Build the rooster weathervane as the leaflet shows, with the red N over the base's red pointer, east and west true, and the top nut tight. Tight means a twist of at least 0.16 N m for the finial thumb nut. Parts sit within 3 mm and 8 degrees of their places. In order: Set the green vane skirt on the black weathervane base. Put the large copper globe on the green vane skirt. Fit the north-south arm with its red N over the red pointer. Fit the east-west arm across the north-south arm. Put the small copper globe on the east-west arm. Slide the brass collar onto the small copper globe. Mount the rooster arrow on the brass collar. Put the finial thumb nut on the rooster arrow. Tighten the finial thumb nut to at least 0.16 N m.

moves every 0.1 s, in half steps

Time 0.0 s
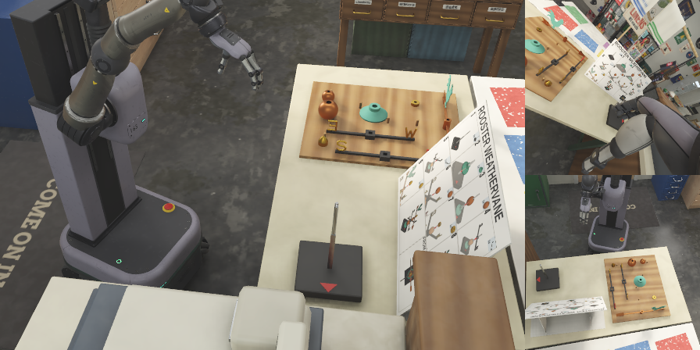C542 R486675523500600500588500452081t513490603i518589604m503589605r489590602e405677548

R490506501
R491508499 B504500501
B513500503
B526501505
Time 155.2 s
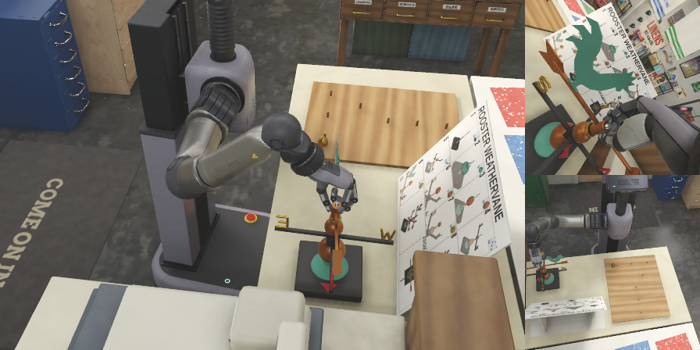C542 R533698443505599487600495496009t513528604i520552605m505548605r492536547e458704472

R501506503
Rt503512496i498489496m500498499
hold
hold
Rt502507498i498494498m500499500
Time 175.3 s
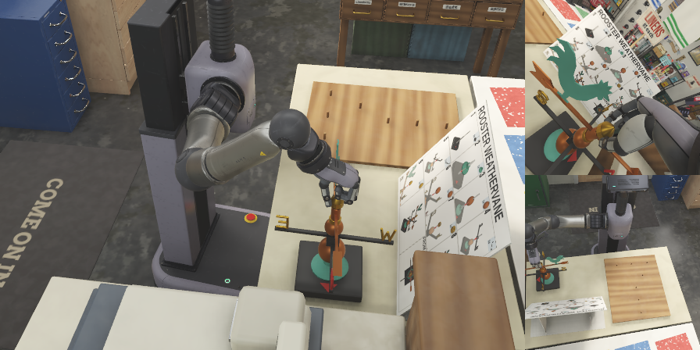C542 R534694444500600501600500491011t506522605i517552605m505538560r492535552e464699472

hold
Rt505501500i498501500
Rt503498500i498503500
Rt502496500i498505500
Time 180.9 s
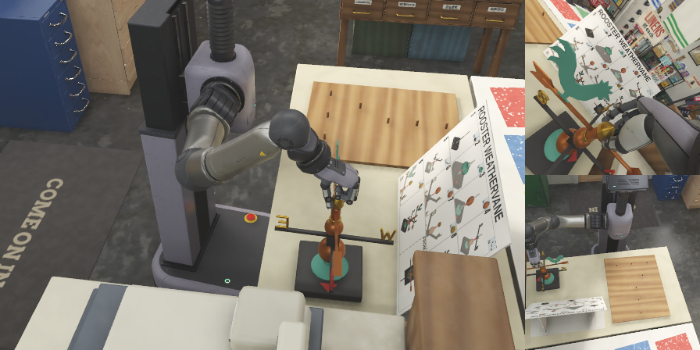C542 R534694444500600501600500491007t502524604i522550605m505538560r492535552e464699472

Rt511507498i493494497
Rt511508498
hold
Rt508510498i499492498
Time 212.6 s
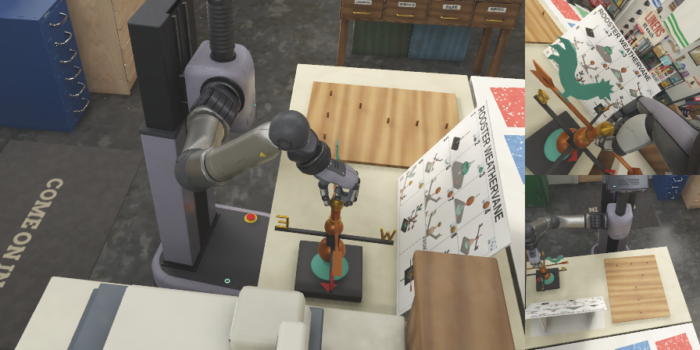C542 R534695444500600501600500491014t513519605i513555606m505538560r492535552e463699472

Rt497497499i503503499
Rt490500500i509500500
Rt485505500i513495500
Rt486508500i512493500
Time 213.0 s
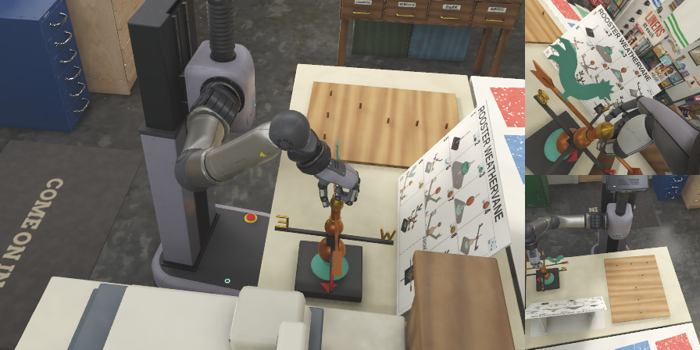C542 R534695444500600501600500491018t507517605i519557605m505538560r492535552e463699472

Rt493509500i505492500
Rt502510500i499491499
Rt508510500i494490498
Rt509507500
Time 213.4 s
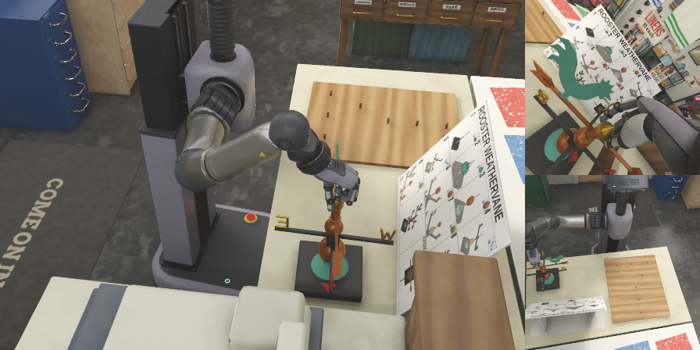C542 R534695444500600501600500491004t499527605i526548605m505538560r492535552e463699472

Rt509505500i495494498
Rt509505499i495494497
Rt510505499i495494497
Rt510506498i494494497
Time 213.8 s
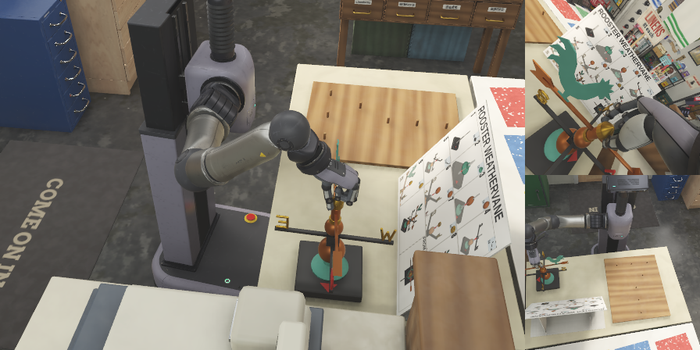C542 R534695444500600501600500491006t501525605i523549605m505538560r492535552e463699472

Rt511506498i494494497
Rt511507498i493494497
Rt511509498
Ri497492498
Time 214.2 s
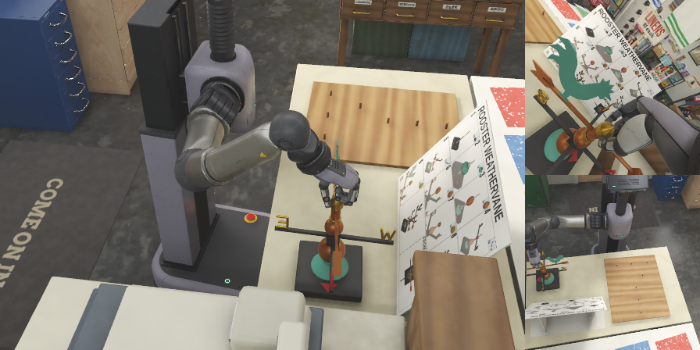C542 R534695444500600501600500491012t508521605i515553605m505538560r492535552e463700472

Rt505501500i498501500
Rt504498500i499503500
Rt503496500i499505500
Rt499497500i500504500
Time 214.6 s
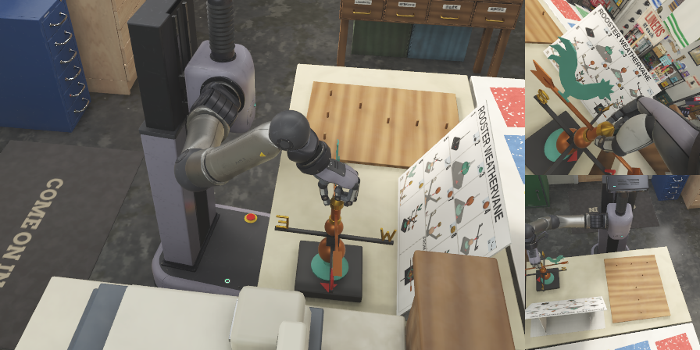C542 R534695444500600501600500491015t513519605i513555605m505538560r492535552e463699472

Rt492499500i506501500
Rt486503500i512497500
Rt485507500i514493500
Rt491508499i509493499
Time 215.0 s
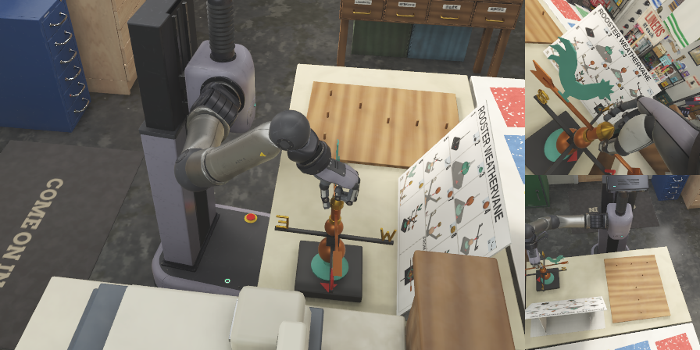C542 R534695444500600501600500491015t501519605i524555606m505538560r492535552e463699472

Rt499509499i501491499
Rt506510499i495490498
Rt508510499i493490497
Rt508506500i495494498
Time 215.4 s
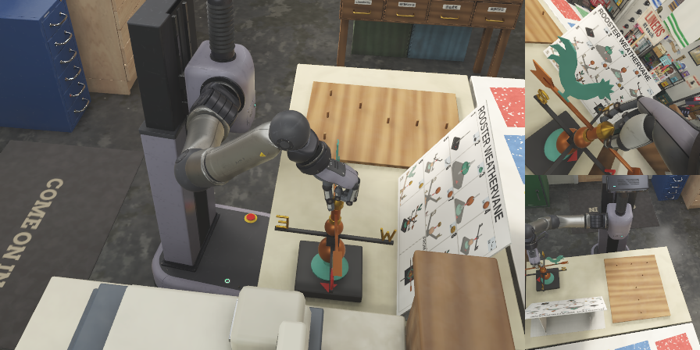C542 R534695444500600501600500491004t499527604i525548605m505538560r492535552e463699472

Rt509505500
Ri495495498
Rt510505499
Rt511506498i494494497
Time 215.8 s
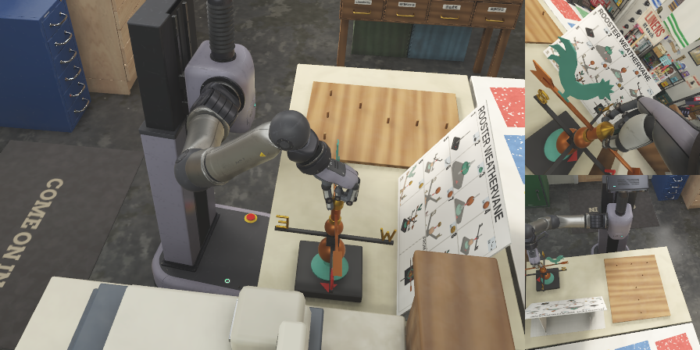C542 R534695444500600501600500491007t502524605i522550606m505538560r492535552e463699472

Rt511507498i494494497
Rt511508498i494493497
Rt510509498
Rt509510498
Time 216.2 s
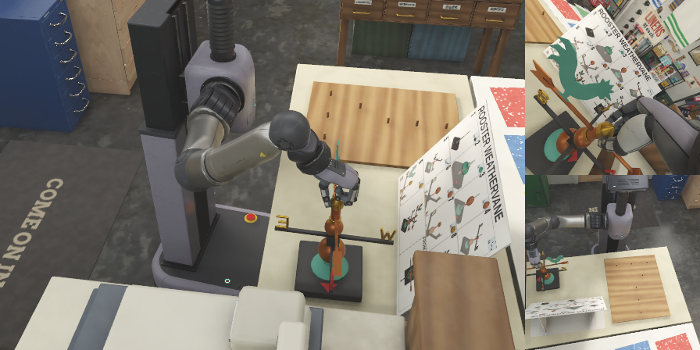C542 R534695444500600501600500491012t509521605i514553605m505538560r492535552e463699472

Rt505499500i498502500
Rt503497499i498505500
Rt501496500i499505500
Rt495498500i504503500
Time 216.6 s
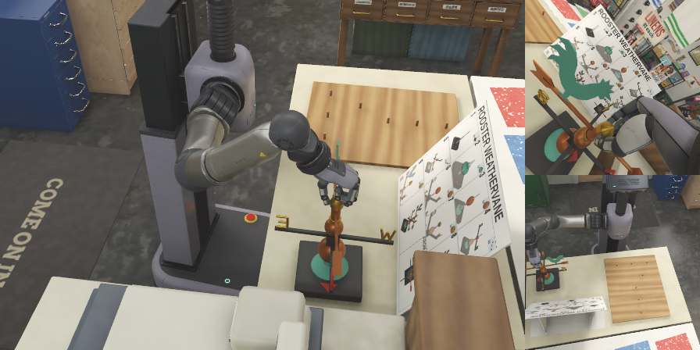C542 R534695444500600501600500491015t513519605i512556605m505538560r492535552e463699472

Rt488501500i510499500
Rt485506500i514495500
Rt488508500i511493500
Rt496509499i505492499
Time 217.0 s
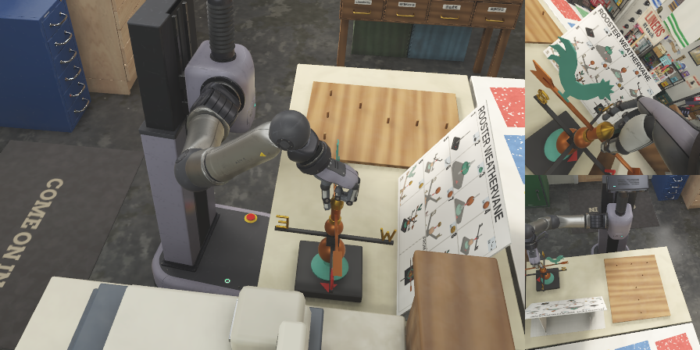C542 R534695444500600501600500491014t500520605i524555606m505538560r492535552e463699472

Rt504510499i498490498
Rt508510499i494490497
Rt509506500
hold
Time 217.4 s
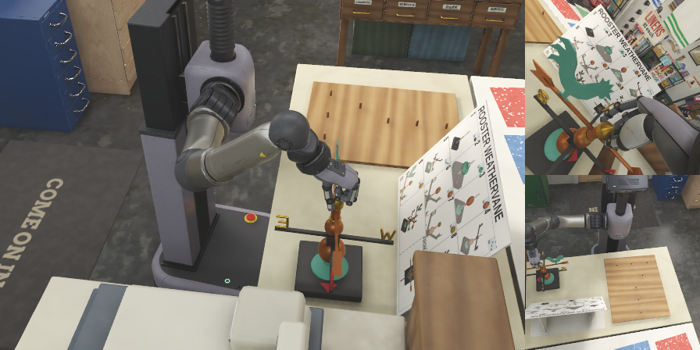C542 R534695444500600501600500491004t500527604i525548605m505538560r492535552e463699472

Rt509505500i495494498
Rt510505499i494495498
Rt510505499i493495498
Rt511506498i493494497
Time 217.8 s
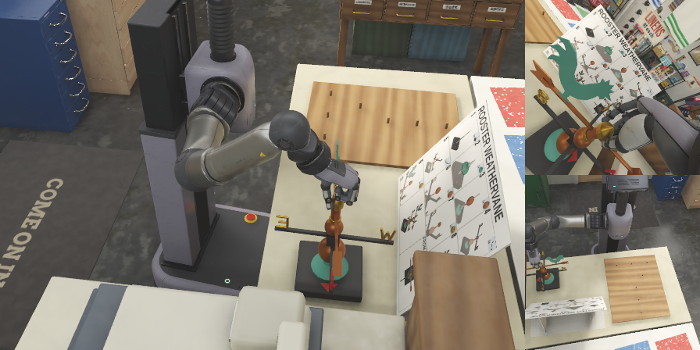C542 R534695444500600501600500491008t503523605i521551606m505538560r492535552e464699472

Rt511508498i494493497
R499500502t511509497i496493497
hold
Rt505500500i498501500
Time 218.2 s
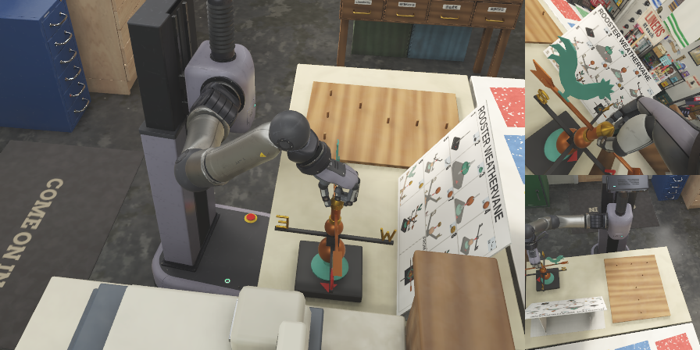C542 R534695444500600501600500491012t511521604i514553605m505538560r492535552e463700472

Rt503497500i498504500
Rt502496500i498505500
Rt498497500i502503500
Rt491500500i508500500
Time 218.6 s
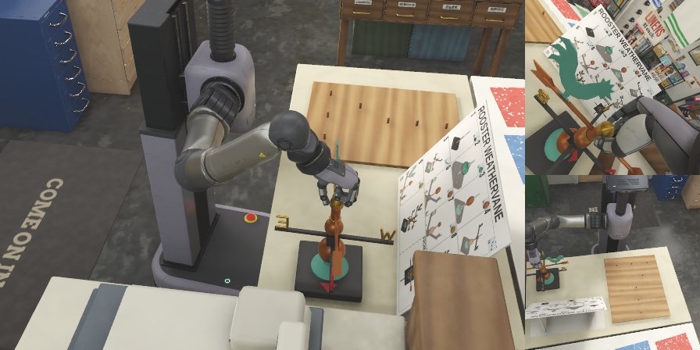C542 R534695444500600501600500491018t513517605i513558605m505538560r492535552e463700472

Rt486504500i513496500
Rt486507500i513493500
Rt492508500i507493500
Rt501509500i500491499
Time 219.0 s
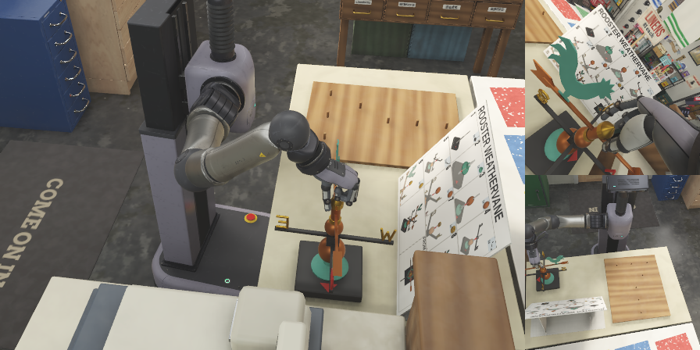C542 R534695444500600501600500491010t497522605i527552606m505538560r492535552e463700472

Rt507511499i495490497
Rt508510499i494490497
Rt508506500i495494498
Rt508505500i494494498
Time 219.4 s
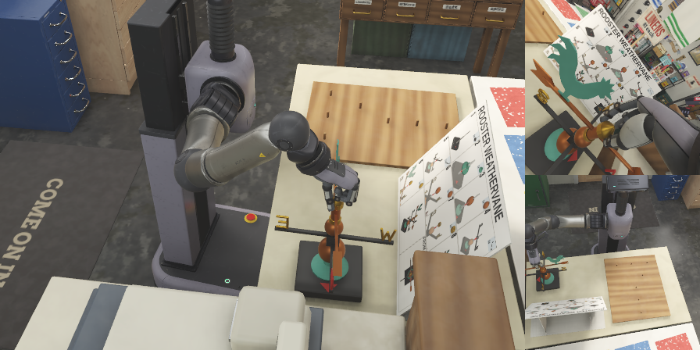C542 R534695444500600501600500491004t500527605i525548605m505538560r492535552e463700472

Rt509505499i494494497
Rt510505498i494494497
Rt511506498i494494497
Rt511507498i494494497
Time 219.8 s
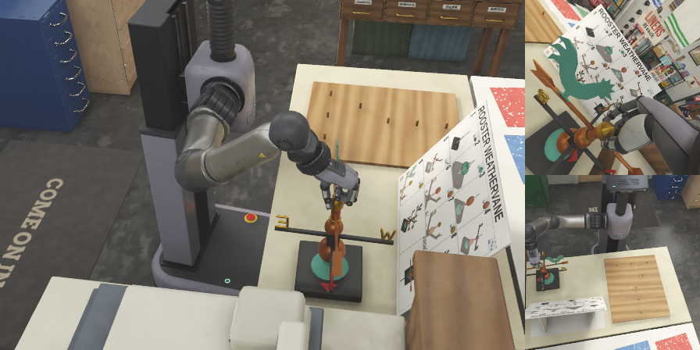C542 R534695444500600501600500491009t504523605i520551606m505538560r492535552e463700472

Rt510508498i494493497
Rt509510498
Ri499491498
Rt503499499i499502500
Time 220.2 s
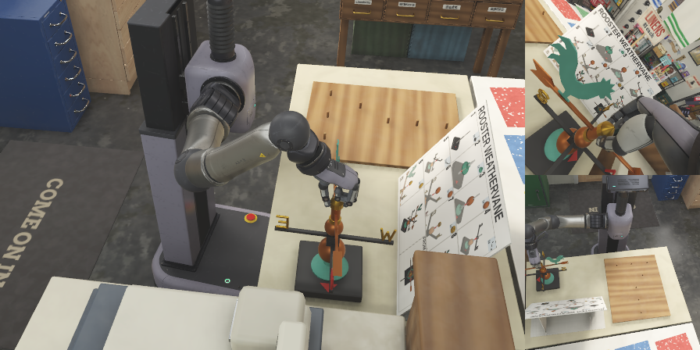C542 R534695444500600501600500491012t511521605i513553605m505538560r492535552e463700472

Rt502496499i499505500
Rt500496500i500504500
Rt494498500i506502500
Rt488502500i512498500
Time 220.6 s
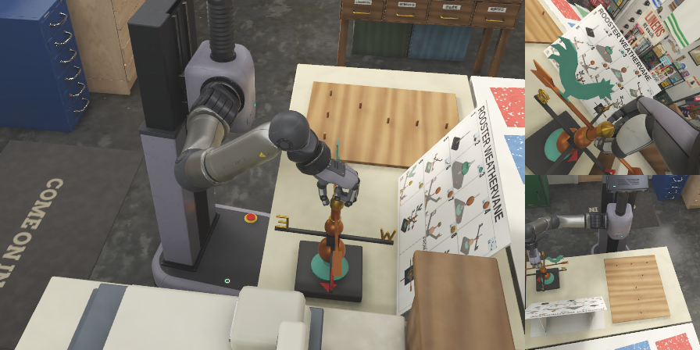C542 R534695444500600501600500491018t512517605i514558606m505538560r492535552e463700472

Rt485506500i514494500
Rt489508500i509493500
Rt497509500i502492499
Rt505510500i496490498
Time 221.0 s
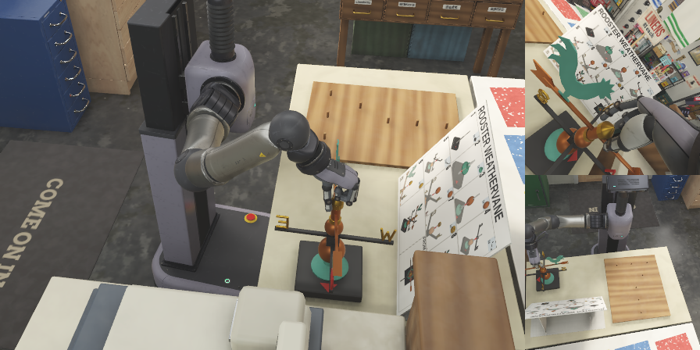C542 R534695444500600501600500491008t497524605i527551605m505538560r492535552e463700472

Rt508510499i494490497
Rt509506500i495493498
hold
Rt509505499i495494497
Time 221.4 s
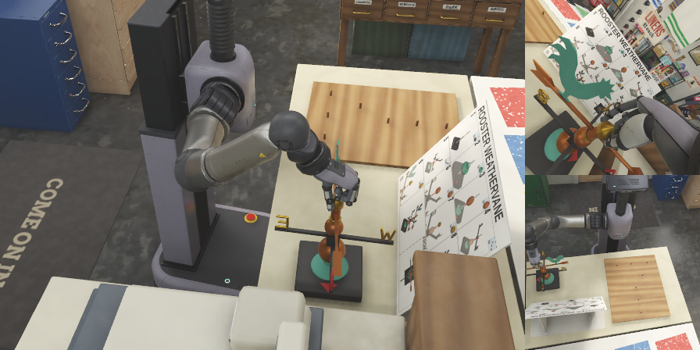C542 R534695444500600501600500491005t500526605i524549605m505538560r492535552e463700472

Rt509505499i494494497
Rt511505498i494494497
Rt511506498i494494497
Rt511508498i494493497
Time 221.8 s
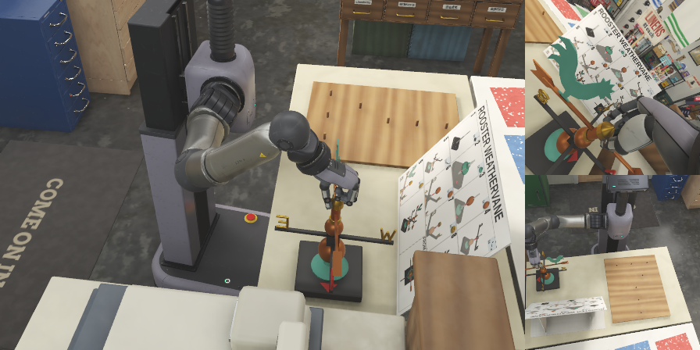C542 R534695444500600501600500491010t505522604i519552605m505538560r492535552e463700472

Rt510509498
Ri497492498
Rt504500499i498501500
Rt503497499i499504500
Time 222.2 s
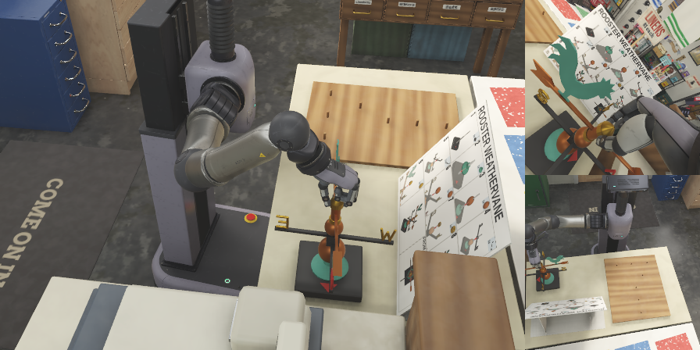C542 R534695444500600501600500491013t512521605i513554605m505538560r492535552e463700472

Rt502496500i500504500
Rt497497500i503503500
Rt490500500i509500500
Rt485505500i513495500
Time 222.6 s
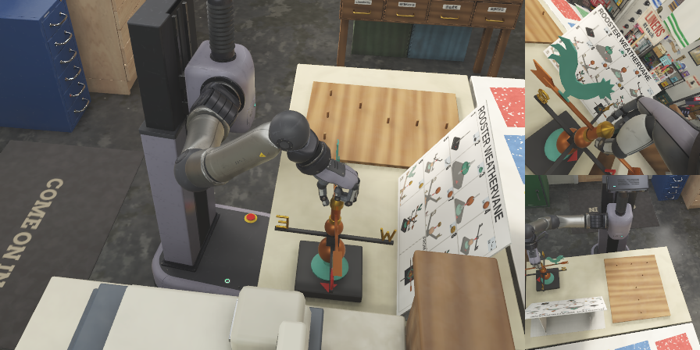C542 R534695444500600501600500491018t510517604i516558605m505538560r492535552e463700472

Rt486507500i512493500
Rt494508500i506492499
Rt502510500i498491499
Rt508511500i494490498
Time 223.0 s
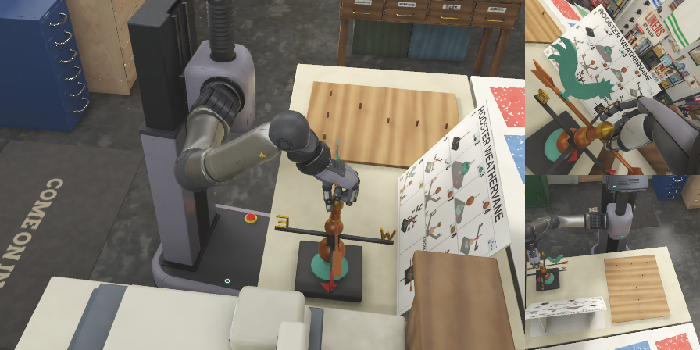C542 R534695444500600501600500491005t498525605i527549605m505538560r492535552e463700472

Rt509507500
hold
Rt508505499i495494497
Rt509505499i494494497
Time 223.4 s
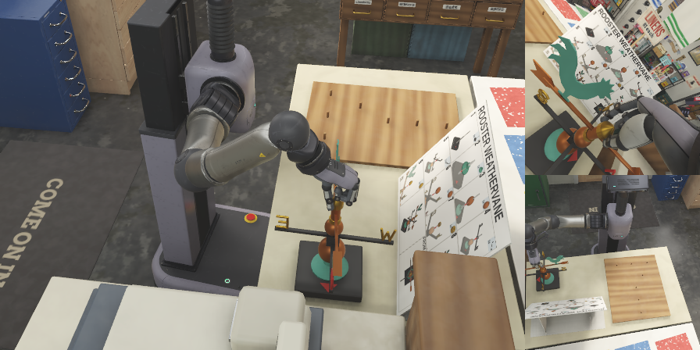C542 R534695444500600501600500491005t501526605i524549606m505538560r492535552e463700472

Rt510505499i493494497
Rt511506498i494494497
Rt511507498i494493497
Rt511509497i495493497
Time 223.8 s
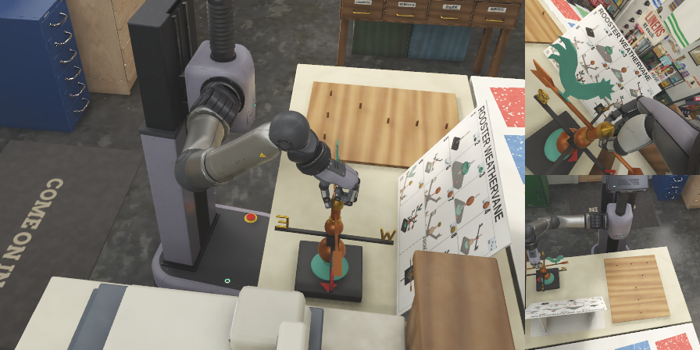C542 R534695444500600501600500491011t507521605i516553606m505538560r492535552e463700472

hold
Rt505501500i498501500
Rt503498500i499503500
Rt502496500i499505500
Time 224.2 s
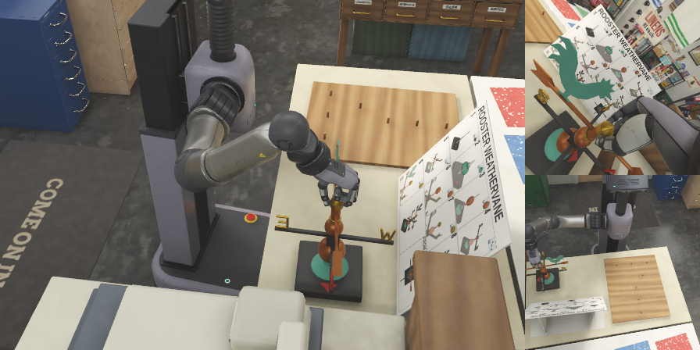C542 R534695444500600501600500491014t512520605i513555606m505538560r492535552e463700472

Rt499497500i501503500
Rt492499500i506501500
Rt486503500i512497500
Rt485507500i513493500
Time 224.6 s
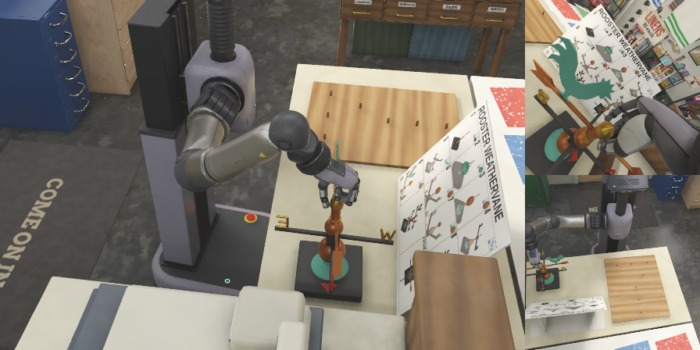C542 R534695444500600501600500491016t503519605i521556606m505538560r492535552e463700472

Rt491508500i509493500
Rt499509500i501491499
Rt506510499i495490498
Rt508510499i494490497
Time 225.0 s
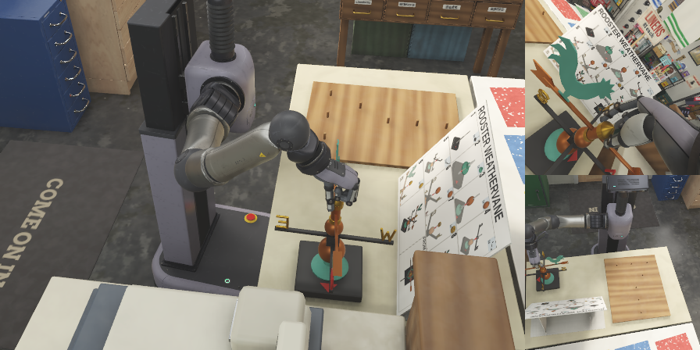C542 R534695444500600501600500491004t499527605i525548605m505538560r492535552e463700472

Rt509506500i495493498
Rt509505500
Rt509505499i495494497
Rt510505499i494494497
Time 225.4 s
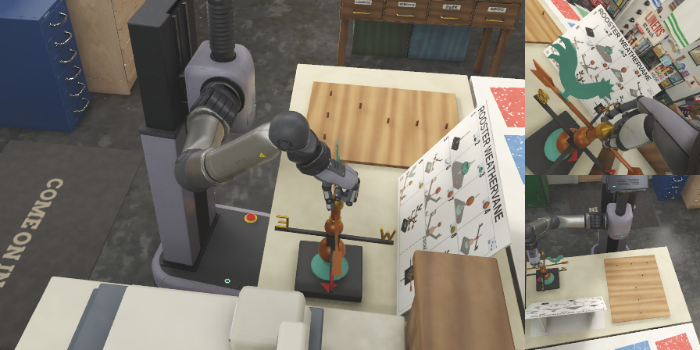C542 R534695444500600501600500491006t501525605i523550606m505538560r492535552e463700472

Rt510506498i493494497
Rt511507498i493494497
Rt511508498i494493497
Rt510509497
